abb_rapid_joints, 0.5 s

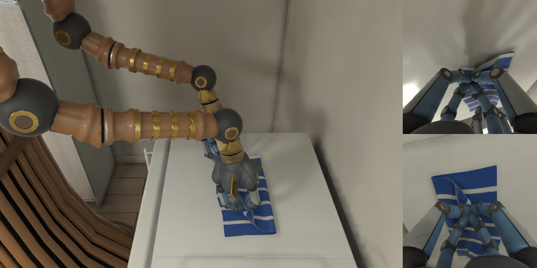R joints -10 14 -8 62 -3 -67 -110, 651 -95 29, 18 -2 -98, -62 77 -13, 0, tips 0 -13 175, 12 -2 174, 1 5 169, -12 0 174. L joints -4 4 -7 74 14 -62 -135, 604 87 31, 23 -25 -94, 77 63 2, 3, tips 0 13 175, 7 2 171, 0 -10 172, -12 -2 174. Torso joints 744. Camera 583 -698 768, -5 78 -62, 100 3 -5
T_ROB_R: MoveAbsJ [-10.5,13.9,-8.1,62.4,-2.7,-66.6,-109.9], vmax, fine, tool0;
T_ROB_R: g_MoveTo 0.0;
T_ROB_R: Set_thumb [0.0,-12.6,174.6];
T_ROB_R: Set_index [11.8,-1.7,173.9];
T_ROB_R: Set_middle [0.6,4.5,169.1];
T_ROB_R: Set_ring [-11.6,0.4,173.7];
T_ROB_L: MoveAbsJ [-4.3,3.6,-6.7,73.9,13.8,-61.8,-134.7], vmax, fine, tool0;
T_ROB_L: g_MoveTo 3.0;
T_ROB_L: Set_thumb [0.0,13.1,175.0];
T_ROB_L: Set_index [7.4,1.8,171.3];
T_ROB_L: Set_middle [-0.4,-9.5,172.4];
T_ROB_L: Set_ring [-12.1,-2.0,173.9];
Set_torso [744.4];

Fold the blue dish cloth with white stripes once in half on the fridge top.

T_ROB_R: MoveAbsJ [-6.5,13.4,-6.8,68.7,1.4,-81.7,-121.5], vmax, fine, tool0;
T_ROB_R: Set_thumb [0.0,1.3,165.5];
T_ROB_R: Set_index [-11.2,0.3,158.9];
T_ROB_R: Set_middle [-0.1,-8.3,160.2];
T_ROB_R: Set_ring [9.5,-0.4,158.8];
T_ROB_L: MoveAbsJ [-10.8,16.2,-10.9,65.0,3.5,-80.2,-115.2], vmax, fine, tool0;
T_ROB_L: g_MoveTo 0.0;
T_ROB_L: Set_thumb [0.0,-1.8,165.0];
T_ROB_L: Set_index [-9.4,-0.2,160.1];
T_ROB_L: Set_middle [-0.4,9.4,159.2];
T_ROB_L: Set_ring [9.9,0.0,158.9];
